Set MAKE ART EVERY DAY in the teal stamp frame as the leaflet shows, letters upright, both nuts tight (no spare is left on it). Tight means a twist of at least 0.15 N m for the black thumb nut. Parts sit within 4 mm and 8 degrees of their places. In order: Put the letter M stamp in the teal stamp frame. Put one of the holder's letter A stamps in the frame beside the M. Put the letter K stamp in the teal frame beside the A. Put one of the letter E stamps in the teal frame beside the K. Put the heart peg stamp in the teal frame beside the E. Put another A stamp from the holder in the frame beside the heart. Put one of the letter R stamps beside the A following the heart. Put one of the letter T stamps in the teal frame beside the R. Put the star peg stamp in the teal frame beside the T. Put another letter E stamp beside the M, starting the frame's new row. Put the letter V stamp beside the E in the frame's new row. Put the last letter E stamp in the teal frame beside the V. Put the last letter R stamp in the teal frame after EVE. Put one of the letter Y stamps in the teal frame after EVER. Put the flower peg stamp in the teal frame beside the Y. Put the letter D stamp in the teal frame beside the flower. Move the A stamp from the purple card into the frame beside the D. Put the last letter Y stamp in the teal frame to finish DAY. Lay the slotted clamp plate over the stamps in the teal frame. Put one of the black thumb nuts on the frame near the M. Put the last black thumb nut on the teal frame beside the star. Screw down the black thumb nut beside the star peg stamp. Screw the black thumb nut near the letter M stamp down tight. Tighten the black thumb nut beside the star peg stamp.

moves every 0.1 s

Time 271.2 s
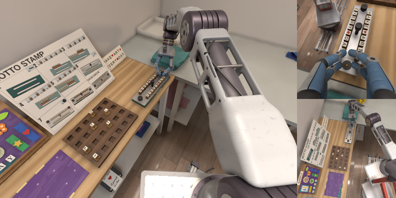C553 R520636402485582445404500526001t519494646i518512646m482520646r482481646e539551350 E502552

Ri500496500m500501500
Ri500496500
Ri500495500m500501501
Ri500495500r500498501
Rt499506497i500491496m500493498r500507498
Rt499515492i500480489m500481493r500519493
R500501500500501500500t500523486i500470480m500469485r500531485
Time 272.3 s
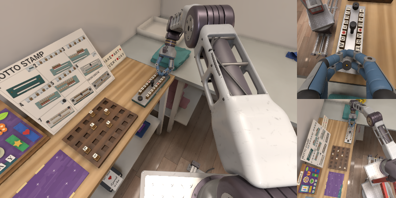C553 R520637402475582448410500543000t518497646i518506646m482518645r482484645e542546349 E502552

R500500501500512500500
R500500500500505500500
hold
hold
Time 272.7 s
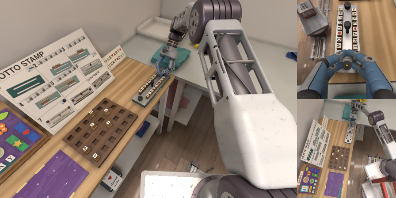C553 R519637402470582451415500553000t518497646i518506646m482518645r482484645e543544348 E502552

hold
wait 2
R500500501500509500500
R499500501500517500500
R499500501500521500500
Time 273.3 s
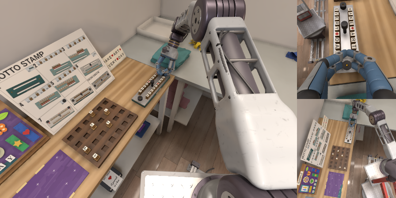C553 R519637403464582455422500562000t518497646i518506646m482517645r482484645e545541348 E502552

R500500501500519500500
R500500501500512500500
R500500501500505500500r500530484
hold
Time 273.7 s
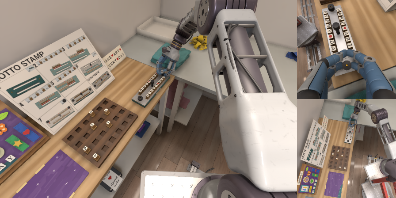C553 R519637403457582462434500575000t518497646i518506646m482517645r482484645e547536346 E502552

hold
hold
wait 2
R500500501500508500500
R500500501500517500500
